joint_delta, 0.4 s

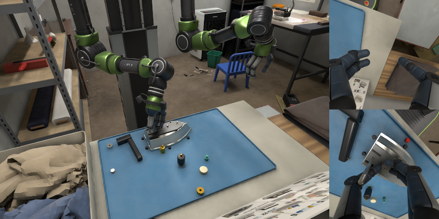R joints -42 -7 102 -40 -93 -94, 378 -51 879, 0 -1 -100, -68 73 0, 10, tips 0 -14 143, 12 9 144, -12 17 146. L joints 23 -3 121 -41 -105 -117, 380 421 1019, 0 0 -100, -20 98 0, 60, tips 0 39 137, 12 -38 138, -12 -38 138. Torso joints 749. Base. Camera 975 -220 1419, -76 27 -59, 36 93 -4

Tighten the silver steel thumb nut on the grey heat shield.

R499501498499499502510t500495501i500507501m500503501 L500500500500500500499t500500500i500501500m500501500 B500500500
